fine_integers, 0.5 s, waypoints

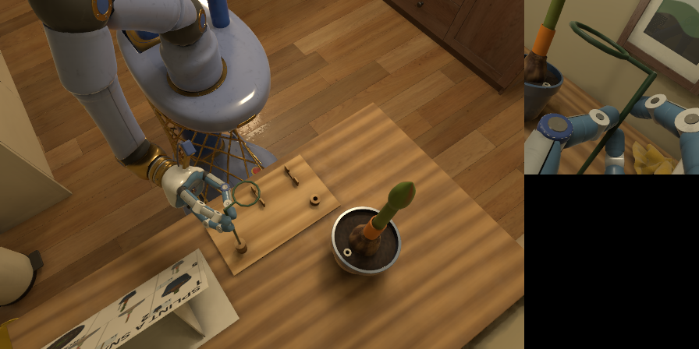R 474 -151 238, 94 34 0, 34 -94 0, 16, tips 0 -1 144, 18 15 147, -19 14 148. Base. Camera 700 -198 843, -38 21 -90, 58 82 -5
47448,-15096,23832,-20292,-3585,-20327,1626,0,-122,14410,1816,1493,14747,-1872,1449,14764,0,0,0

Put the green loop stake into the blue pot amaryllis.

51845,-11032,35412,-20509,-3276,-20508,1558,0,709,13926,1799,991,14613,-1774,914,14651,0,-4,0
